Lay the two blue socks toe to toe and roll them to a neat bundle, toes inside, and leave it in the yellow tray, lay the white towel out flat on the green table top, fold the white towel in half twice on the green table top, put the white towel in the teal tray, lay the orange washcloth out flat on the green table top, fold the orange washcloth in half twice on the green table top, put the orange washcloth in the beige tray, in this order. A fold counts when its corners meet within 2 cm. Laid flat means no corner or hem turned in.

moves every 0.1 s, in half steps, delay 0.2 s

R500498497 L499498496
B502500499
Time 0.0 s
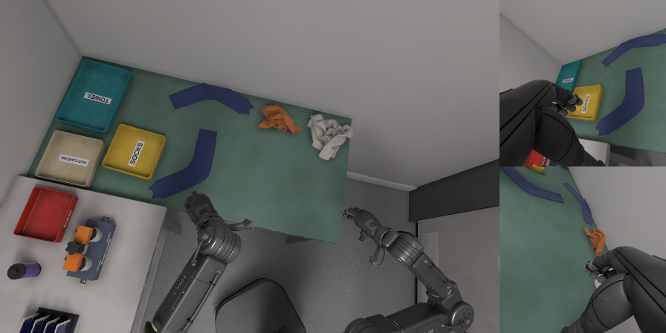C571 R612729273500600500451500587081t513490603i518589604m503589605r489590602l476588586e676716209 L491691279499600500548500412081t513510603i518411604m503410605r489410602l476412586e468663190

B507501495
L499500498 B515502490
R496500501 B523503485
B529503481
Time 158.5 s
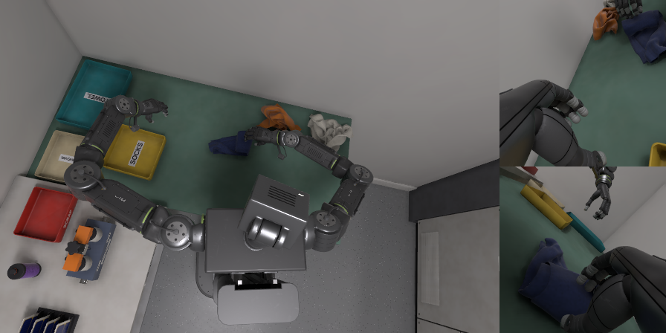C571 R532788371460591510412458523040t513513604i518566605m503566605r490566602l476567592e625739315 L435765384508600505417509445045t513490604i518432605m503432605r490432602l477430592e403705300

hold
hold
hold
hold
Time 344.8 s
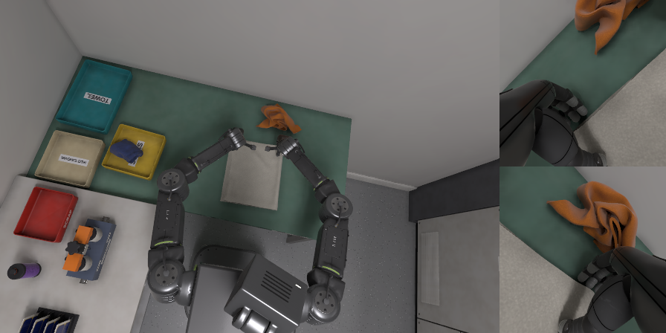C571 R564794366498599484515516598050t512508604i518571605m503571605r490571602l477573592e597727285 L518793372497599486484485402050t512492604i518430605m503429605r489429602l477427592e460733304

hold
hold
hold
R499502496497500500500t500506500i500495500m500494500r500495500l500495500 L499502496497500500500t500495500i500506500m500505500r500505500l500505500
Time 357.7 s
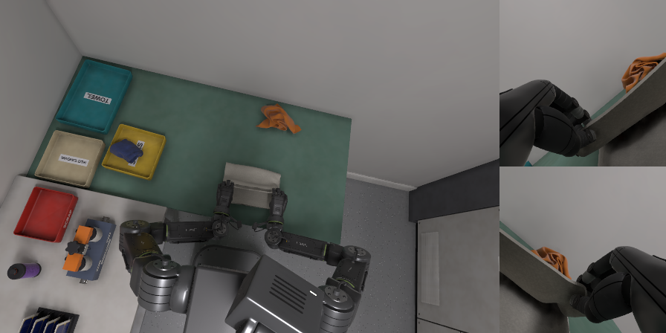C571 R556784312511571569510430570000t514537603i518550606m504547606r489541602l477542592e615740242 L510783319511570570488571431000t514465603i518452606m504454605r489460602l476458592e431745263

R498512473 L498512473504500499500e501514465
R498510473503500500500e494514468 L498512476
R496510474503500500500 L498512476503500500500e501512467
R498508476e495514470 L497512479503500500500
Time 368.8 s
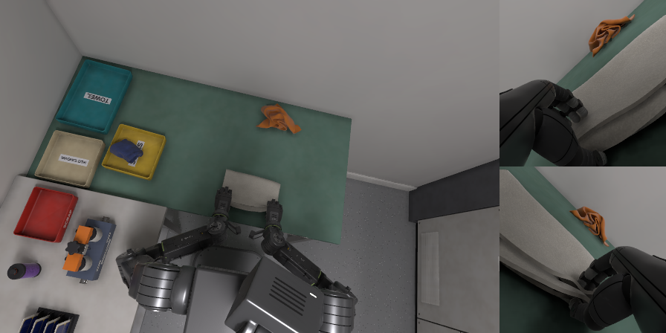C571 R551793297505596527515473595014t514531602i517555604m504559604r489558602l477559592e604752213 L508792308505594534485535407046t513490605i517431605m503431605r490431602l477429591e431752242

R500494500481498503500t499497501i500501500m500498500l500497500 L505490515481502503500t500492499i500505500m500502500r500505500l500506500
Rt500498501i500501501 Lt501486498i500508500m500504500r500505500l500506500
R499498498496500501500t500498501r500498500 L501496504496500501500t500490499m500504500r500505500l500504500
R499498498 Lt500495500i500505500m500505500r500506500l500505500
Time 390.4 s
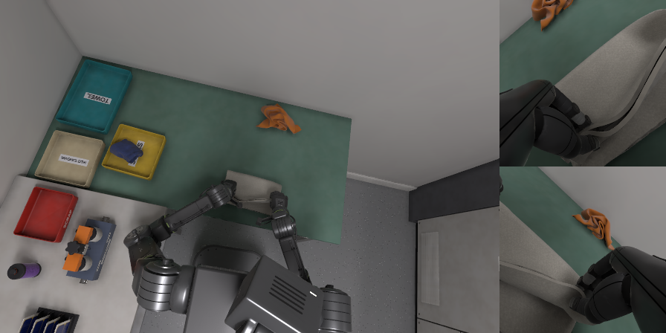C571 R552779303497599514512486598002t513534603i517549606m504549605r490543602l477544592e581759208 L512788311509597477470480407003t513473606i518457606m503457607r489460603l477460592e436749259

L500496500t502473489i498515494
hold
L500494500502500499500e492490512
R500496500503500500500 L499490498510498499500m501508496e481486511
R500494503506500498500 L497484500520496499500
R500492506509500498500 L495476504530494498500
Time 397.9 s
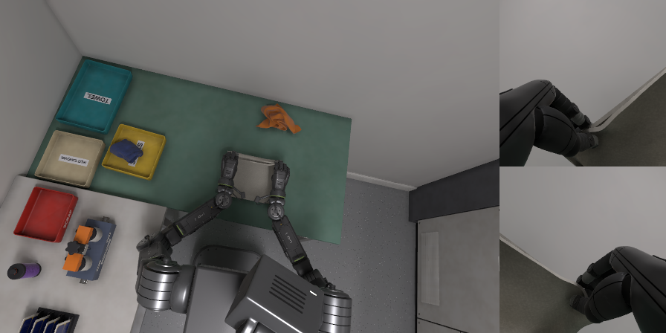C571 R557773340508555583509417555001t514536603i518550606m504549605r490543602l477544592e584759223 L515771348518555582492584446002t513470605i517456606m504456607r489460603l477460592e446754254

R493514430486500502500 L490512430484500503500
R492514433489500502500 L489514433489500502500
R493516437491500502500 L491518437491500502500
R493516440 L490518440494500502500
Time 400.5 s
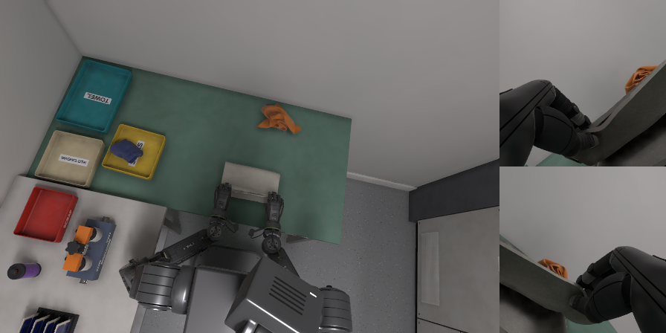C571 R551781308507567574509426566001t514536603i518550606m504549605r490543602l477544592e583757195 L509782317516566573490575435002t513471605i517457606m504456607r489460603l477460592e434754234

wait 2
R500498497
L500500497
hold
R499500496 L499500496
L499498496
R499502493 L499500493
R499504493
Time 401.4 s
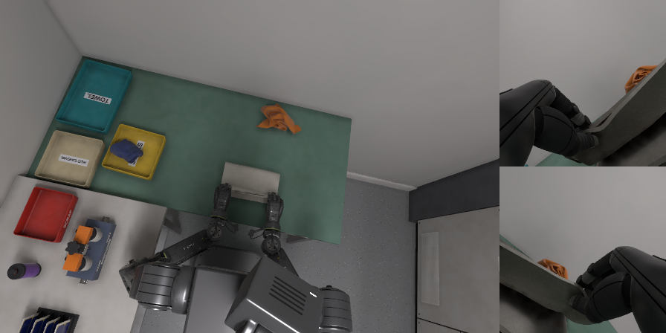C571 R551781308507567574510426566001t514536603i518550606m504549605r490543602l477544592e583756195 L509782317516566573490575435002t513471605i517457606m504456607r489460603l477460592e434754234

R501508492 L499504493
R499512493 L499508496
R499516493 L499514496
R499520493 L500516494
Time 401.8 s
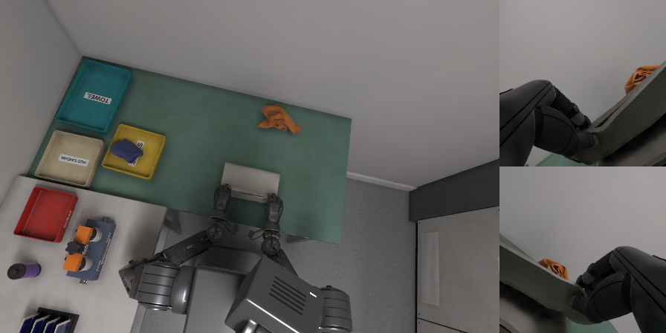C571 R551782307507567574509426566001t514536603i518550606m504549605r490543602l477544592e583756195 L508783316516566573490575435002t513471605i517457606m504456607r489460603l477460592e434754233

R499524493 L500520494
R499530493 L500522494
R499526493 L500520494
R500518494
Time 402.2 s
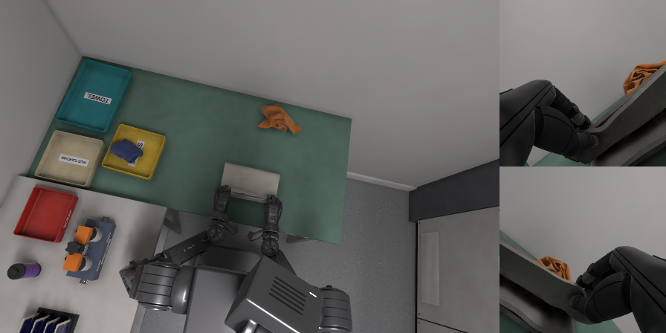C571 R551786306507567574510426566001t514536603i518550606m504549605r490543602l477544592e584756195 L508786316516566573490575435002t513471605i517457606m504456607r489460603l477460592e434754233

hold
hold
hold
hold
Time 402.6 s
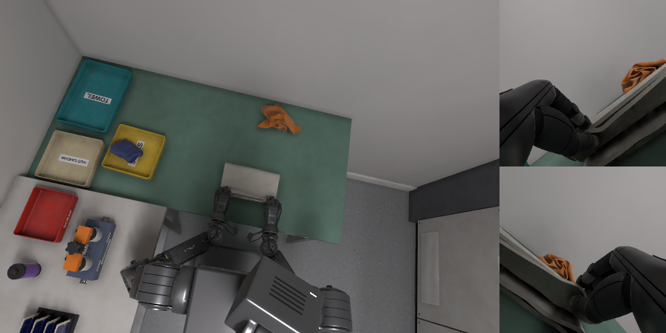C571 R551789305507567574510426566001t514536603i518550606m504549605r490543602l477544592e584756195 L508788315516566573490575435002t513471605i517457606m504456607r489460603l477460592e435754233

hold
hold
R502500499
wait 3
R500500500t501514494i499488496m500495498r499501500l500502500 Lt502477491i500513495m500507496r500499500l500498500
Rt500502498i499496498m500501499r499507500l499506500 Lt501490496i501502499m499498498r500492500l498492501
Rt499489501i499505499m500507500r499514500l499511500 Lt499504498i499488500m499489498r499486501l499484501
Rt499485501i499508499m500509500r501511500l500513500 Lt499509499i497484500m500486499r500486500l500483500
Rt499484501i500509499m500508500r501509500 Lt499510499i498483499m501487499r501492499
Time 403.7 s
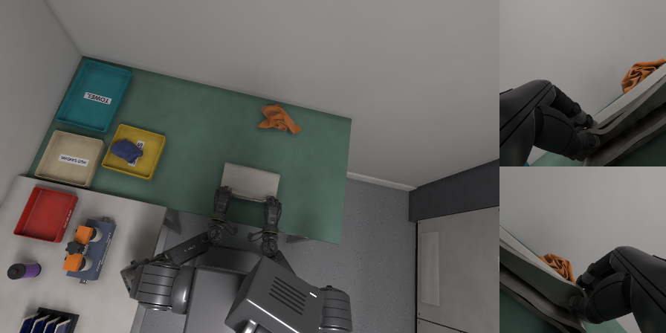C571 R551789305507567574510426566003t514534603i518550606m504550605r489547602l476547592e584756196 L508788315516566573490575435003t514472605i520457606m503454606r489456603l476456592e435754233

Rt500491501i500506500r500505500l501507500 Lt500507500i499491498m500493500r501493499l501494499
Rt500497500i500502500 Li499498499m500498500l501497500
Rt500501500 Li500501500
hold
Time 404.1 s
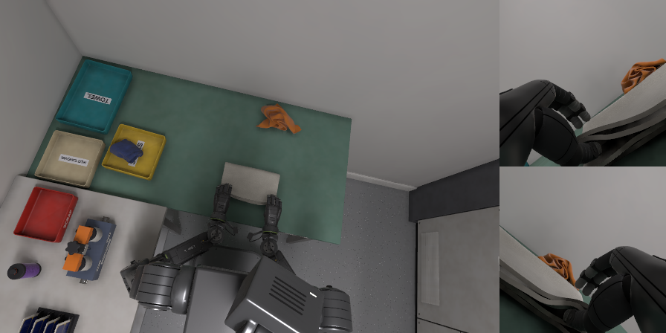C571 R551789305507567574510426566028t513519604i518559605m504559605r490558602l477560592e584756196 L508788315516566573490575435027t513480604i518440605m503441605r489443602l476441592e435754233

Lt500499500
R499498496 L499498496
R499494493 L499496493
R498490486 L497490487
R499484477 L496484480
R499478474 L493478474
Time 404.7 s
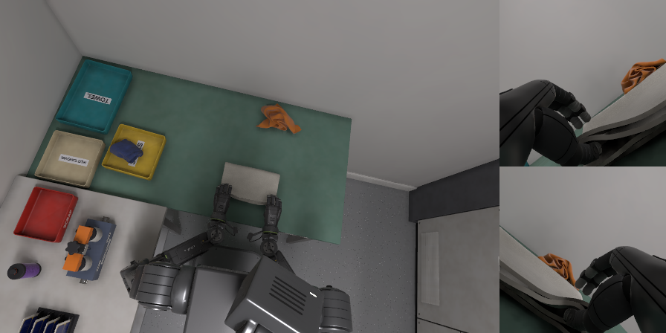C571 R551789305507567574510426566026t513520604i518559605m504559605r489559602l477561592e584756195 L508788315516566573490575434026t513480604i518441605m503441605r489441602l477440592e435754233

R498474473 L493476474
R499472477498500501500 L493474477498500501500
R499472480494500502500 L494472481496500501500
R498470483491500502500 L494470484491500502500
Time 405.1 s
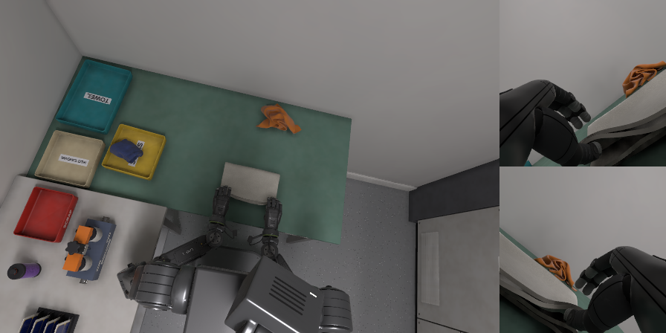C571 R550786302507567574510426566026t513520604i518559605m504559605r489559602l477561592e585755192 L508785311516566573490575434026t513480604i518441605m503441605r489441602l477440592e433753230

R500470484490500501500 L495468485489500502500
R500468487489500499500 L497466487489500502500
R501466489487500500500 L499462490489502502500
R501470492 L501468492490502501500
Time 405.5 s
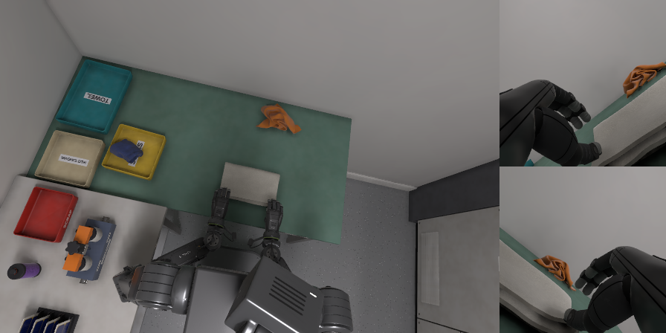C571 R550781299506570571510429569026t513520604i518559605m504559605r489559602l477561592e584754188 L507780309516569570489572431026t513480604i518441605m503441605r489441602l477440592e430752228

hold
R500490497497500500500
L500496497498500501500
hold
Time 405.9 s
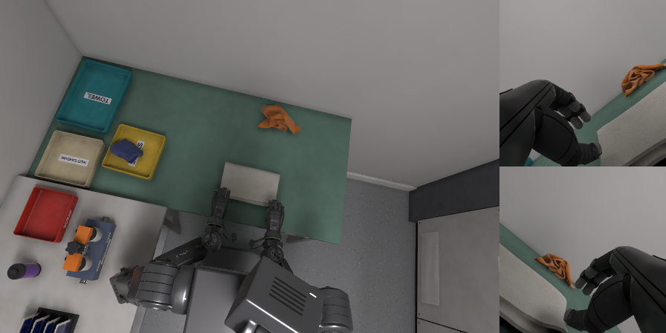C571 R550777297506574567510433573026t513520604i518559605m504559605r489559602l477561592e583753185 L506776307516573566488568428026t513480604i518441605m503441605r489441602l477440592e429751228

hold
L500500500
R504494505 L499496508494504502500t500507500i500494500m500494500r500493500l500493500
R511484509500498500500 L502490524485514507500t500510500i500490500m500490500r500490500l500490500
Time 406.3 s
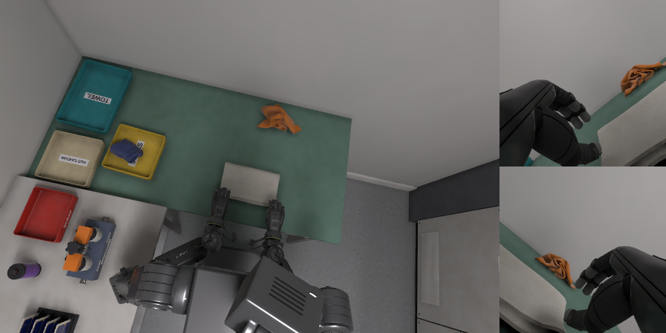C571 R550776297506574567510433574026t513520604i518559605m504559605r489559602l477561592e583753185 L506775307515574566488567427026t513480604i518441605m503441605r489441602l477440592e428751228

R519476516 L503486537475524514500
R524470519 L502482546469530516500e459470596
R528466521500498500500 L502480546467534517500
R528466521500496500500 L502480546466534519500
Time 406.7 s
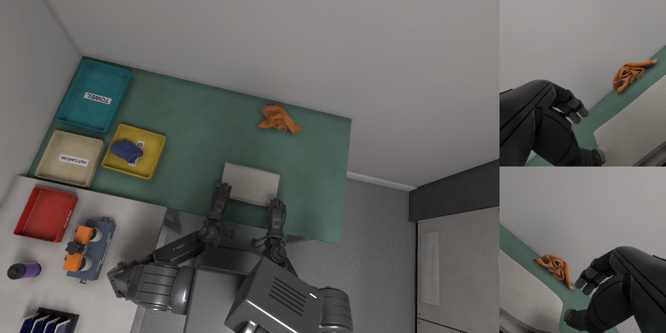C571 R552774298506574567510433574026t513520604i518559605m504559605r489559602l477561592e585753186 L507774311516580558479560423044t513489604i518432605m503432605r489432602l477430592e427750232

R527464519 L504482541465534517500
R527464519 L503484537465534517500
R526464518501498502500 L503488534465534517500
R526466518501498502500 L500490531463534518500
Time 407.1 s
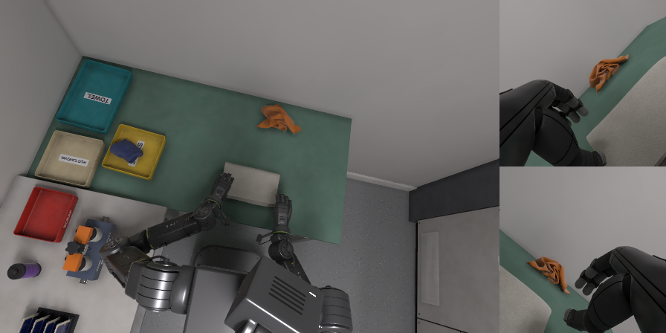C571 R556769302504575567509433574026t513520604i518559605m504559605r489559602l477561592e590753189 L507772318517591539459542419046t513490604i518431605m503431605r489431602l477430592e421743250

R526466518500496500500 L501492528463534518500
R524468516 L498492525463534518500
R524466516 L499494520465534517500
R526466515500498500500 L497494515468534515500
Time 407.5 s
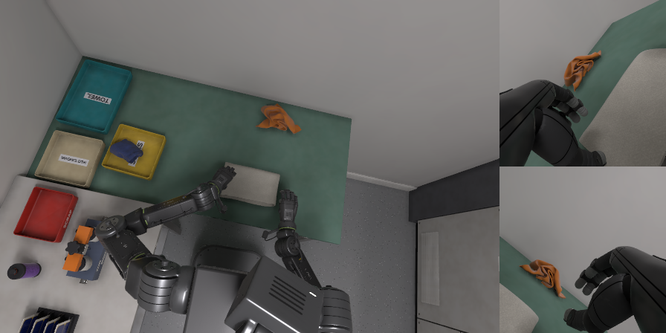C571 R560763305503574567508433574026t513520604i518559605m504559605r489559602l477561592e595752193 L508772322512598518441521422046t513490604i518431605m503431605r489431602l477430592e418735265

R527464516 L496496511475534511500
R529464515503496500500 L494498505485536505500
R526464515 L494502500495538497500
R525464513503496500500 L492506497501540492500
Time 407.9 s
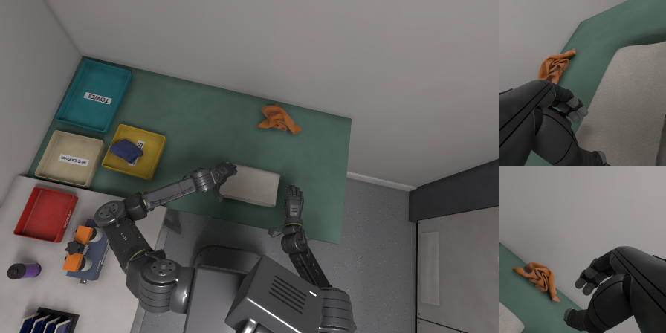C571 R564758308502575567507434574026t513520604i518559605m504559605r489559602l477561592e601751197 L507771324505600500426504433046t513490604i518431605m503431605r489431602l477430592e419727275

R523464515 L493510495503540492500
R522464513503496500500 L492512497505540490500
R525464513e539482524 L492514497505540490500
R525462513504498499500 L490518495505540490500
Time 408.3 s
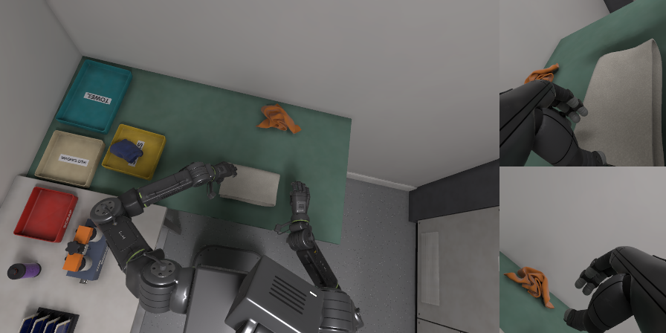C571 R568753310501574567506433574026t513520604i518559605m504559605r489559602l477561592e607749200 L506772324508600498413506451046t513490604i518431605m503431605r489431602l477430592e418723277

R525464513504498499500 L492518497505540490500
R523464512 L493518495505538490500
R523464512503496500500 L493520495505536488500
R523464512 L496522495505534485500
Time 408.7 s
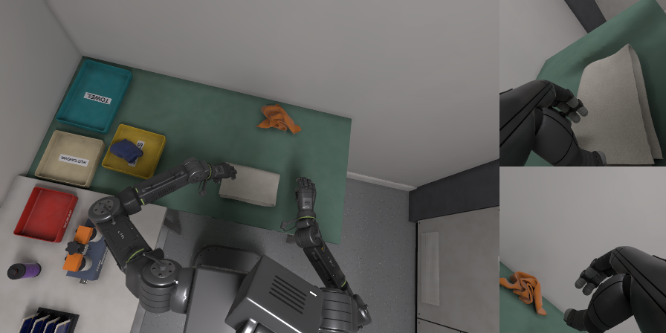C571 R572747313500573569504431573026t513520604i518559605m504559605r489559602l477561592e612746204 L505775323513599498405512472046t513490604i518431605m503431605r489431602l477430592e417722277

R522464513503496500500 L498524494506532482500
R520466511 L498526494506530482500
R520464511503498500500 L498526494506528479500
R521466509503496500500 L498530494506528479500
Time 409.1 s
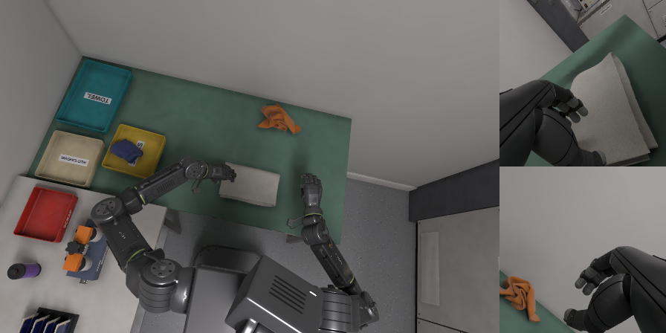C571 R576741315499572570503431572026t513520604i518559605m504559605r489559602l477561592e618743207 L504779322520598498403520490046t513490604i518431605m503431605r489431602l477430592e418724277

R518470508 L499532493506528479500
L498534491506530479500
L499528493504524483500
R502496499 L499518496504516489500
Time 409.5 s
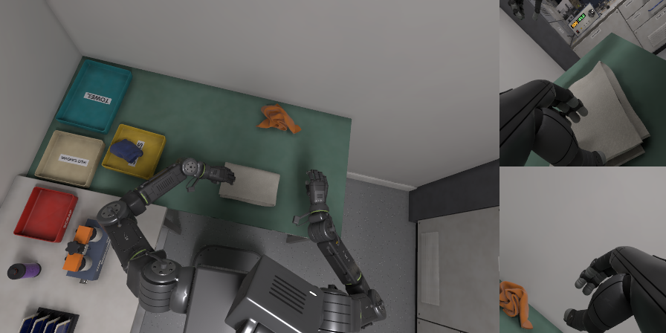C571 R579736317497571570502430571026t513520604i518559605m504559605r489559602l477561592e622740209 L504784322531595496405531506046t513490604i518431605m503431605r489431602l477430592e420728275

L499508496
hold
hold
hold
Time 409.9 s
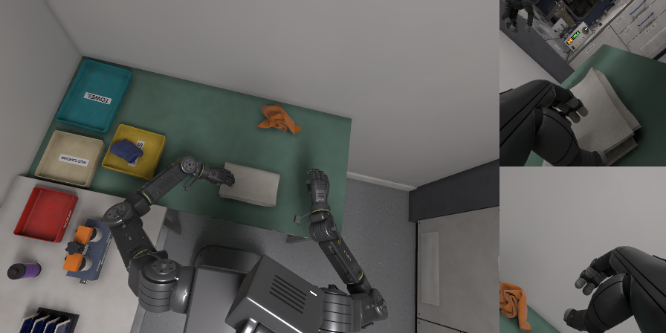C571 R579736317497571570502430571026t513520604i518559605m504559605r489559602l477561592e623739210 L504787321536593495408537515046t513490604i518431605m503431605r489431602l477430592e424732275

hold
L500508497
L500518497
L502524499
L502524499e512504505
L501520502
